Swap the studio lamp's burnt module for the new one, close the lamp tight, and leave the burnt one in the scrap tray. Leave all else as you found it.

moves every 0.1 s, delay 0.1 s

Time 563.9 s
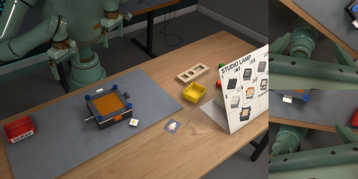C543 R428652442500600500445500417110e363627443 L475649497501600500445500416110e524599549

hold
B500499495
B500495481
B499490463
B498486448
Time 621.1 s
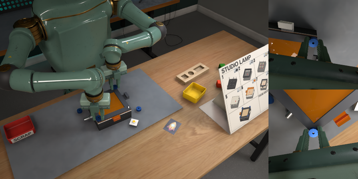C543 R462684403500600500599500512023e390626403 L477685452500600499586501552022e528637502

R501500500500438500500 L500499501502438500500
R501500500500438500500 L500499501501438500500
R501500500500439500500 L500499501501439500500
R501500501500438500500 L500499501501439500500
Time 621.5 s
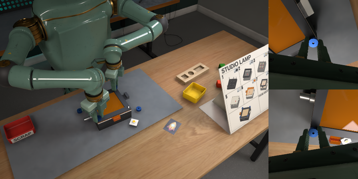C543 R462684403500600500553500585023e390621403 L477685452500600499513501599022e529627502

R501500501500439500500 L500499501502440500500e497480498
R501500501500439500500 L500499501502439500500
R501500502501439500500 L499499501501438500500
R501500502501438500500 L499499500501438500500
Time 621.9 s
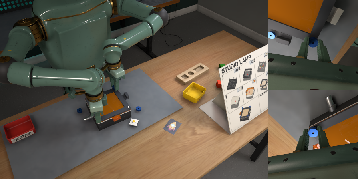C543 R462684403500600500468500595023e391617403 L477685452500600499431500573022e528618501

R501500502501439500500 L500499500501439500500
R500500502501438500500 L500499500501438500500
R500500502501438500500 L500499501501439500500
R500500502501438500500 L500499501501438500500e491480499
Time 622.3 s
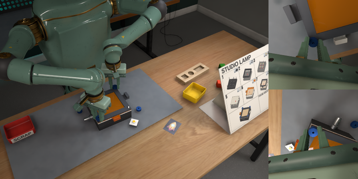C543 R462684403500600500406500534023e391614404 L477685452500600500400500491022e525608501

R499500501501438500500 L500499501500438500500
R499500501501439500500 L499499500500440500500
R499500501500442501500 L499499500501443500500
R499500501500464501500 L500499500500464500500
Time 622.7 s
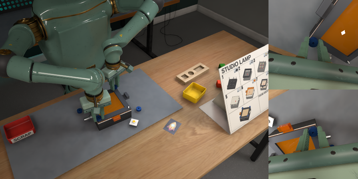C543 R462684403500600500415500447022e392612404 L477685452500600500444500417022e521599500

R500500501500486500500 L500499501500485500500
hold
hold
R499500501500508500515 L500499500500508500515
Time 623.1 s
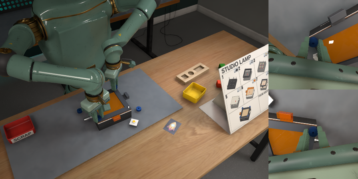C543 R462684403500600500436500423022e392611405 L477685452500600500474500403022e519596500

R499500501500518500500 L499499500500519500500
R500500501500536500500 L499499501500537500500
R500500501500552500500 L500500501500552500500
R500499500500560500500 L500500501499560500500
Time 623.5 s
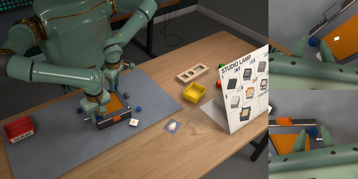C543 R462684403500600500418500443037e392612404 L477685452500600500449500414037e521599500

R500499500500561500500 L500500500499561500500
R500499500499561500500 L499500500500561500500
R499500501499561500500 L500500500500561500500
R500499501500561500500 L500500501499561500500
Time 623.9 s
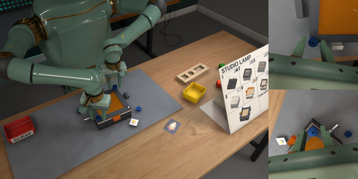C543 R462684403500600500404500527037e391614404 L477685452500600500401500485037e526609501

R499500500500561500500 L500500501499561500500
R500499500499561500500 L499500500499561500500
R500500501499561500500 L499500500500561500500
R500500501500561500500 L500500500500561500500
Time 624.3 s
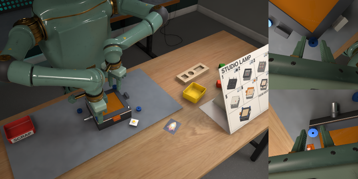C543 R462684403500600500461500592037e391617404 L477685452499600500427500568037e528618502

R500499500500562499500 L500500501499562500500
R500499500499562500500 L499500501499561500500
R499500501499561500500 L499499501499561500500
R500500501500560500500 L500499500499560500500
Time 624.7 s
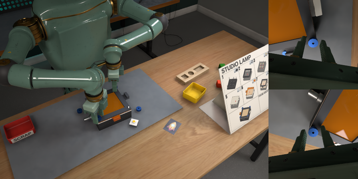C543 R462684403500600500548500588037e390621403 L477685452500600500507500600037e529627502

R500499500500561500500 L500500500499561500500
R500499500500562500500 L500500500499562500500e497525500
R499500501499562500500 L499500501499562500500
R499500501499561500500 L499500501499561500500
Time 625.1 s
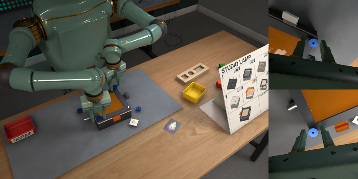C543 R462684403500600500598500519037e390625403 L477685452500600500582500558037e528636502

R500499501500562500500 L499500500499562500500
R500499500500561500500 L499500500499561500500
R500500500500562500500 L500500500499562500500e492523501
R500500501500561500500 L500500501499561500500
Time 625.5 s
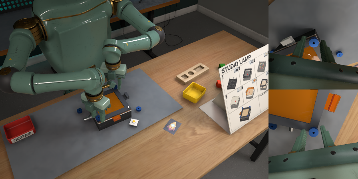C543 R462684403500600500576500435037e390630403 L477685452500600500596500472037e526644502

R500499501500557500500 L499500501500557500500
R500499500500536500500 L499500500500536500500
R499500500500513500500 L500500500500513500500
L500500500500502500500
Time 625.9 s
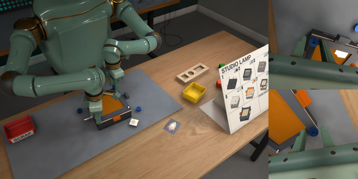C543 R462684403500600500511500401037e390634404 L476685452500600500551500414037e523651502

hold
R500500501500500500500
hold
hold
R500499500500492500463 L500500501500492500463
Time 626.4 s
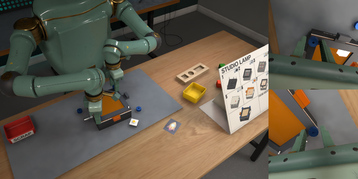C543 R462684403500600500509500400037e390634404 L477685452500600500549500413037e523652502

R500499500500482500500 L500500501500482500500
R500499501500464500500 L500499501500464500500e505490500
R499499501500448500500 L500499501501448499500
R499499501500440500500 L500499501501440499500e507480499
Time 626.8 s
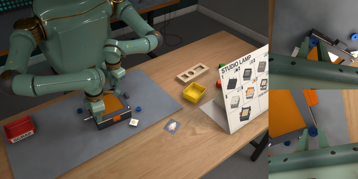C543 R462684403500600500545500411022e390633403 L477685452500600500578500437022e524649502

R499499501500439500500 L500499501501438500500
R499499501500439500500 L499499502501438500500
R500499501500438500500 L499499502501438500500
R499499501500438500500 L499499502502438500500e504479498
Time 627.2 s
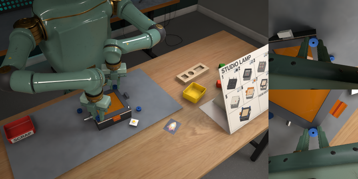C543 R462684403500600500598500478022e390628403 L477685452500600499598500521022e527641502

R499499501500438500500 L498499502502438500500
R499499501500438501500 L498499502501438500500
R499500501500439500500 L498499501501438500500
R499500501500439500500 L498499501501438500500e499479498
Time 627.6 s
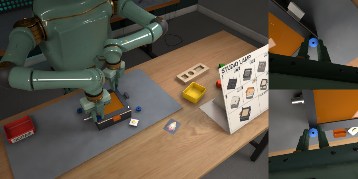C543 R462684403500600500578500563022e390623403 L477685452500600499545501589022e529632502

R499500501500439500500 L498499501501439500500
R499500501500438500500 L498499500501438500500
R499500501500439501500 L498498500501439501500
R499500501500439501500 L498499500501438501500
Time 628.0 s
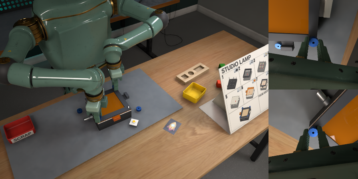C543 R462684403500600500499500600022e390619403 L477685452500600499458501591022e529623502

R499500501500439500500 L498499499501439501500
R499500501501439500500 L498498499501439500500e494480498
R499500501501439501500 L498498499501438500500
R499500501500438501500 L499498499500437500500
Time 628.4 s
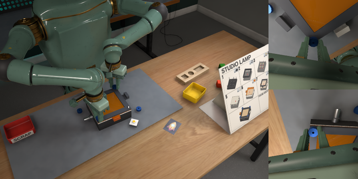C543 R462684403500600500422501563022e391616404 L477685453500600500403500525022e527613501

R499500501500439501500 L499499499500439500500
R499500501501439501500 L499499498500439500500
R499500501501439501500 L499499498500439500500
R499500501500439501500 L500499499500439500500
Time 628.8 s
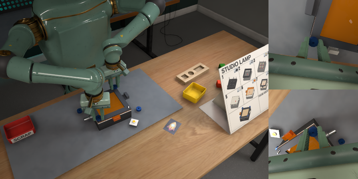C543 R462684403501600500402501479022e391613404 L477685453500600500420500440022e524604501

R499500501500443501500 L500499499500442500500
R499500501500463501500 L500499499500463500500
L501499499500486500500
hold
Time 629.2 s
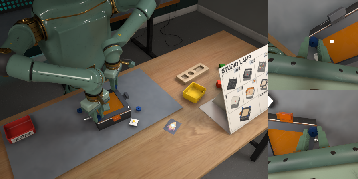C543 R462684403501600500436500423022e392611405 L477685452500600500473500404022e519596500

hold
R499500501500508501515 L501499500500508500515
R499500501500519501500 L500499500500518500500
R500500501500536500500 L500499500500536500500
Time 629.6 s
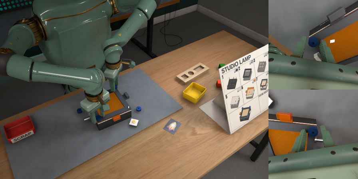C543 R462684403500600500431500428037e392611405 L477685452500600500467500406037e519596500

R500499500500552500500 L499499500500552500500
R500499500500559500500 L499499500500559500500
R499499500499561500500 L500500500499561500500
R499500501499562500500 L500500501499562500500
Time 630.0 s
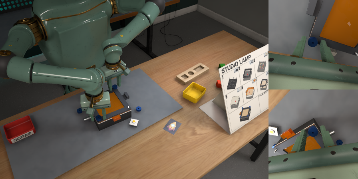C543 R462684403500600500400500494037e392613404 L477685452500600500412500453037e523603501

R499500501500561500500 L500500501499561500500
R500499500500561500500 L499500501500561500500
R500499500500561500500 L500500500500561500500
R500500500499562500500 L500500500499561500500
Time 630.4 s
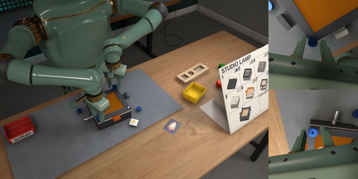C543 R462684403500600500433500574037e391615404 L477685452500600500408499539037e527613501

R500500501499562500500 L499500501499561500500
R500500501499562500500 L499500501499562500500
R500499501500560500500 L500500500499561500500
R500499501500560500500 L500500500499561500500
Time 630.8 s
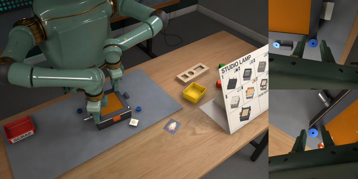C543 R462684403500600500516500599037e390619403 L477685452500600500473500596037e529622501

R500499500499562500500 L500500500499562500500
R499500500499561500500 L499500501499561500500
R499500500500561500500 L499500501499561500500
R499500501500562500500 L499500501499561500500e497523500
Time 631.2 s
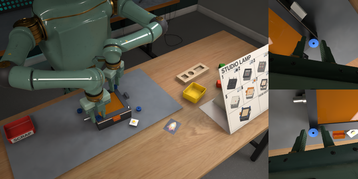C543 R462684403500600500586500550037e390623403 L477685452500600500558500581037e529631502

R500499501499562500500 L500500500499561500500
R500499501499561500500 L500500500499561500500
R500499500500561500500 L500499500499562500500
R500500500500561500500 L499500501499561500500e492523500
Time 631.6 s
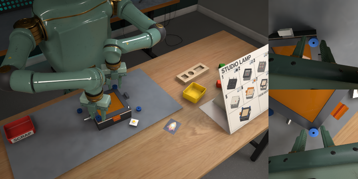C543 R462684403500600500593500464037e390627403 L477685452500600500600500506037e527640502

R500500500500562500500 L499500501499562500500
R500500501499562500500 L500500501499562500500
R500499501499557500500 L500500500499557500500
R500499501500536500500 L499500500500536500500
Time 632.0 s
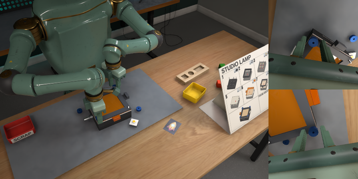C543 R462684403500600500530500405037e390632403 L477685452500600500567500426037e524649502

R500500500500514500500 L499500500500514500500
hold
hold
hold
hold
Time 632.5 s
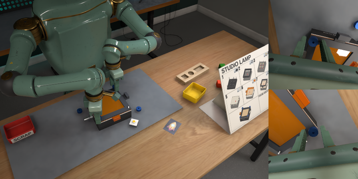C543 R462684403500600500509500400037e390634404 L477685452500600500549500413037e523651502

R499499501500492500463 L500500501500492500463
R499499501500482500500 L500500501500481500500
R500499500500464500500 L500499501501464500500
R500499501501448500500 L500499501501448500500
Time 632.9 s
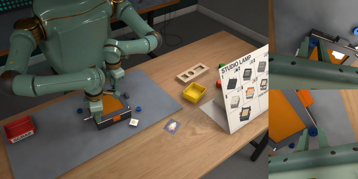C543 R462684403500600500527500404023e390633403 L477685452500600500565500424022e524650502

R500499501501441500500 L500499501501441499500e507478499
R500499501500439500500 L499499501501439500500
R500499501500439500500 L499498501501439500500
R500499501500438500500 L499498501501438500500e505478498
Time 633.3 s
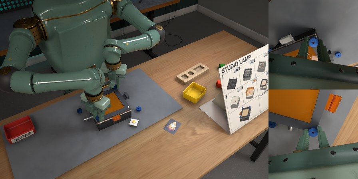C543 R462684403500600500591500458023e390628403 L477685452500600499600500499022e527642502

R500500501500439500500 L498498502501439500500
R499500501500439500500 L498498501502439500500
R499500501500439500500 L499498501502439500500
R499500501500439500500 L499498501501439500500e500479499
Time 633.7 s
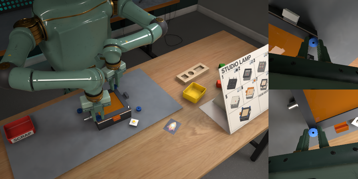C543 R462684403500600500590500544022e390624403 L477685452500600500563500577022e529633502

R499500501500439500500 L499498501501439500500
R499500501500438501500 L499498500501438500500
R499500501500438501500 L499498500501438500500
R499500501500439500500 L499498500501439500500
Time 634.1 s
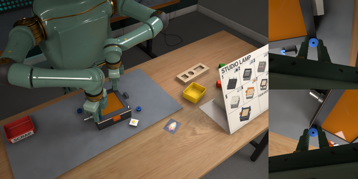C543 R462684403500600500522500597022e390620403 L477685452500600499480501598022e529624502

R499500501500439500500 L499498499501438500500
R499500501500439500500 L499498499501439500500e495480498
R499500501501439501500 L499498499501439500500
R499500501501438501500 L499498498501439500500
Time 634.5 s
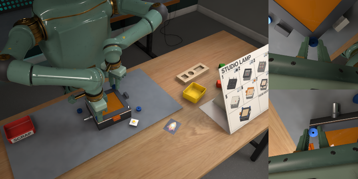C543 R462683403500600500438501579022e391616404 L477685453500600500411500546022e527614501

R499500501501438500500 L500498498500438500500
R499500501501439500500 L500498498500439500500
R499500501500438500500 L500498498500438500500
R499500501500439501500 L500498499500439500500
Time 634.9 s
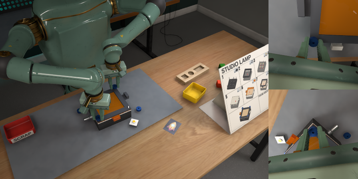C543 R462683403500600500400500501022e391613404 L477685453500600500409500459022e524605501

R499500501501439501500 L501498499500438500500
R500500501501442501500 L501498499500442500500
R500500501500463501500 L501498499500464500500
R500500501500486500500 L501498500500486500500
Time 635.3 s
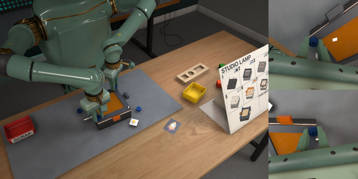C543 R462683403500600500432500426022e392611405 L477685452500600500469500405022e518595500

hold
hold
R500500501500508500515 L501498500500508499515
R500500501500518500500 L501498500500519499500
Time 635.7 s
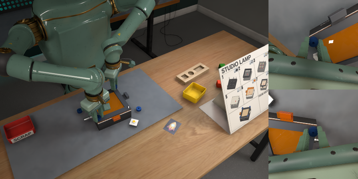C543 R462683403500600500435500424022e392610405 L477685452500600500474499404022e517594500

R500500500500535500500 L500499500500536500500
R500499500500550500500 L500500500500550500500
R499499500500559500500 L500500500500557500500
R499500501499559500500 L499499501500557500500
